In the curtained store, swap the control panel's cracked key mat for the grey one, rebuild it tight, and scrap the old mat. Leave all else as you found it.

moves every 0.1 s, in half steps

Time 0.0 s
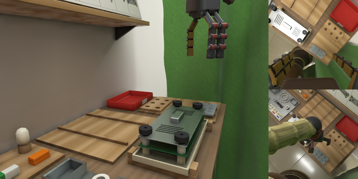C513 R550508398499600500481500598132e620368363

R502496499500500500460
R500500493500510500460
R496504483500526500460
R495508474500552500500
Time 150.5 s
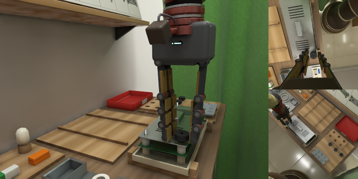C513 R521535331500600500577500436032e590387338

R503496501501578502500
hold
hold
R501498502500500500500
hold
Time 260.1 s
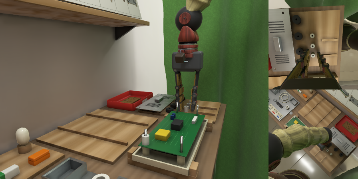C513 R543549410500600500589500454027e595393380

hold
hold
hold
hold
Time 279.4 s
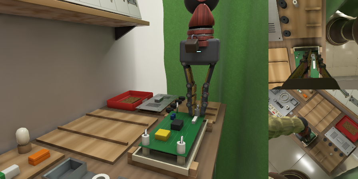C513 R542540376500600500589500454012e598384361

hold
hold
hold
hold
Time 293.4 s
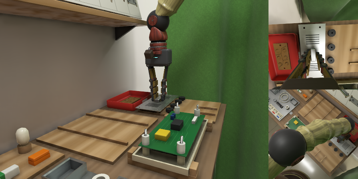C513 R522546434500600500588500453019e586404392

R502476499
R502452496
R502424489
R503412472
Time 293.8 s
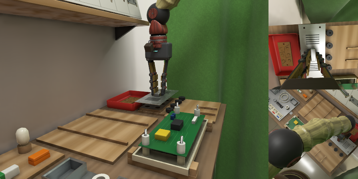C513 R522538434500600500588500453019e589399389

R503420446
R503444420
R502470401
R505488390
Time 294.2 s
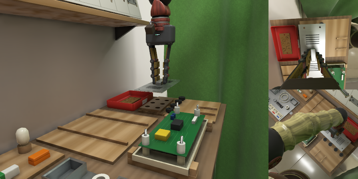C513 R523527419500600501588501453019e593390379

R505496387
R506494389
R506496389498498501500
R505496387
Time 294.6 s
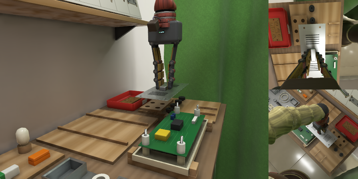C513 R523526399500600501588500453019e595385368

R504496388
R504496388
R505498387
R505500394
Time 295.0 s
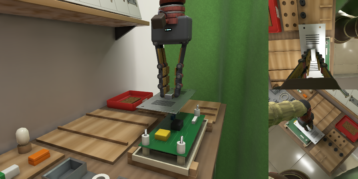C513 R524527373500600501589501454019e596382357

R504504407
R503510431
R503512460
R501510483
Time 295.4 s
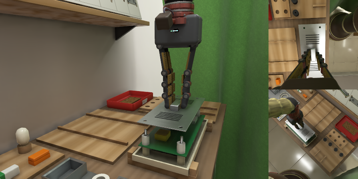C513 R524529358500600500589500454019e595383351

R502504496
R503498501500500500500
R503496501
hold
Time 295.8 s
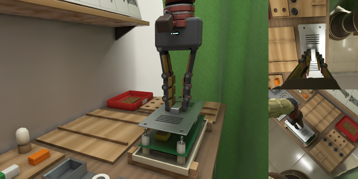C513 R524530358500600500589500454019e595383350

R502498499
R503502501
R503504501500498500500
R503506501
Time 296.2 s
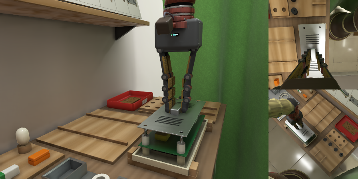C513 R524531358500600500589500454019e594383350

R503506501
R503506501
R502502499
R502500499
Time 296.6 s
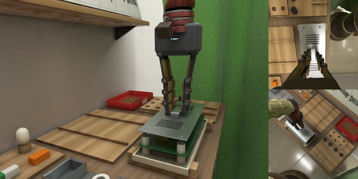C513 R524533358500600500589500455019e593384351

R502502499
R503504501
R503504501
R503504501
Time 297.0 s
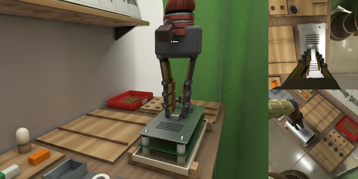C513 R524534358500600500589500455019e593385351

R502504499
R502506499
hold
R503500501
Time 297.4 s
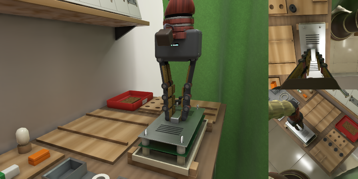C513 R524536358500600500589500455019e592386351

hold
hold
R502496499
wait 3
R503496501500500500515
hold
hold
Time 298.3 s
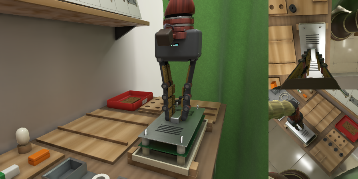C513 R524536358500600500589500455019e592386351

hold
hold
R502498499
hold
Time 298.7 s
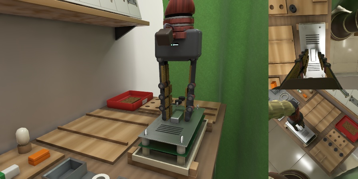C513 R524536358500600500589500455034e592386351

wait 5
R503496501
hold
hold
R503484501500500500504
R502470503
R501458513500496500500
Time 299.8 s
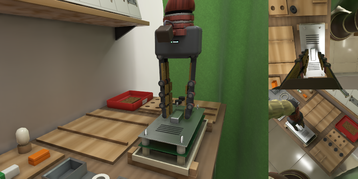C513 R524533358500600500589500455034e593385351

R505456530500488500500
R509466561500472500500
R510478589500456500500
R510490608500436500500
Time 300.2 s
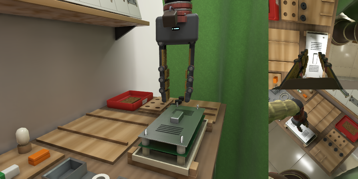C513 R526527369500600500596500472038e597382356

R509494613500418500500
R512498614500402500500
R511502612500396500500
R511520602500396500500
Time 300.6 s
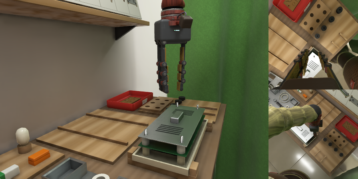C513 R527527393500600499594501535038e597383367

R510538589503402501500
R509558561503416501500
R506566534503434501500
R504556514503454501500
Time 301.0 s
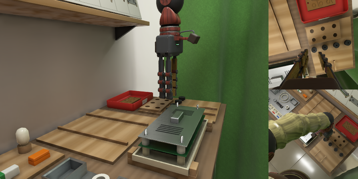C513 R528538407500600499558501582038e592391376

R502534503503472501500
R502512499501488502500
hold
hold
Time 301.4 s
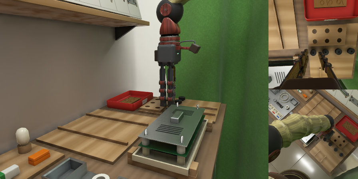C513 R528543408500600500547500588038e590394377

hold
hold
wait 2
R502496496
hold
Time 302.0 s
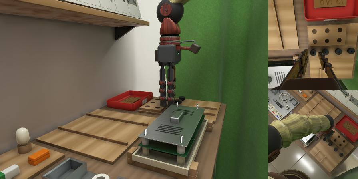C513 R528543407500600500547500588038e590394377

hold
hold
R502510499
R502524499
R503530498
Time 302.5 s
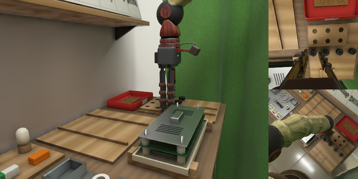C513 R528545407500600500547500588038e589395378

R502524499
R502512499
hold
hold
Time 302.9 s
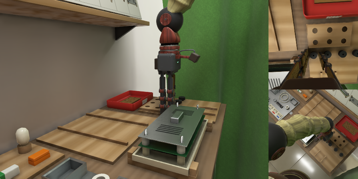C513 R528549407500600500547500588038e587398379

hold
R503496498500498500480
hold
hold
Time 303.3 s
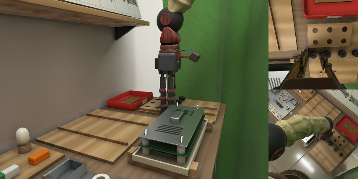C513 R528549407500600500546500589038e587398378

hold
hold
hold
hold
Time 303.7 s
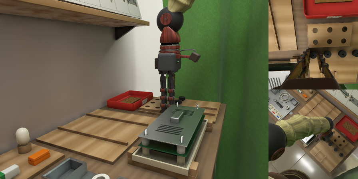C513 R528549407500600500546500589024e587398378

hold
R502494499500500500493
R502484499500500500504
R502468499
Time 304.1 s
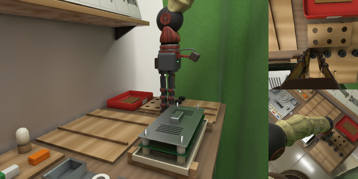C513 R528549407500600500546500589024e588397378

R502444496500492500500
R502424492500478500500
R500416478500450500500
R498422461500426500500
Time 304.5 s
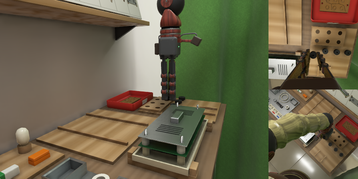C513 R528535406499600500530500595024e594389374

R495442441500406500500
R494462425499398498500
R493482416499394498500
R494490413499394498500
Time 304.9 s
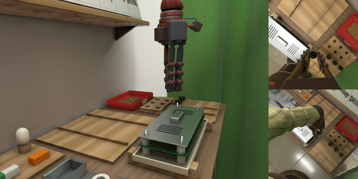C513 R527527392500600501462500592024e597383366

R496496412498394501500
R494496413498394501500
R494496413498394501500
R493496412497396499500
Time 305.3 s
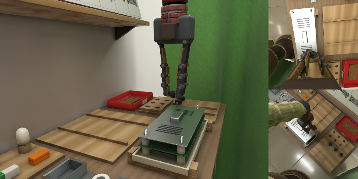C513 R525526374500600501409500541024e597382357

R493498412497396499500
R494498413497394499500
R494496413498394501500
R494496413498394501500
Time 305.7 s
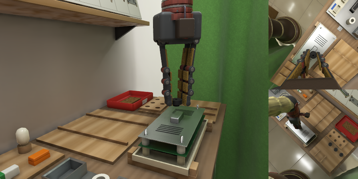C513 R523527356500600501405500468024e596382349

R494496413497394499500
R494500413497394499500
R493504419497398499500
R495510429497406499500
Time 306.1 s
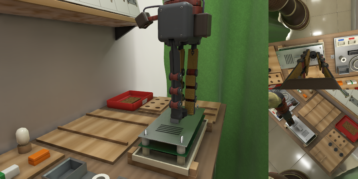C513 R522527338500600501453501412024e595382341

R497514452497428499500
R498514475498454501500
R500508493498478501500
R503502501498492501500
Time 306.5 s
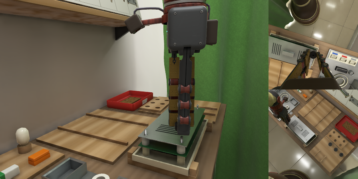C513 R521530331500600501488501401024e593384338

hold
hold
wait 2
R501496502
R500496504
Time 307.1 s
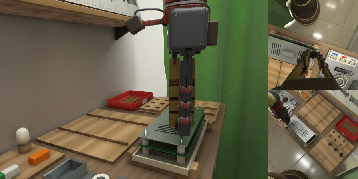C513 R521530331500600500489500401024e593384338

hold
hold
hold
R503498501
R503502501
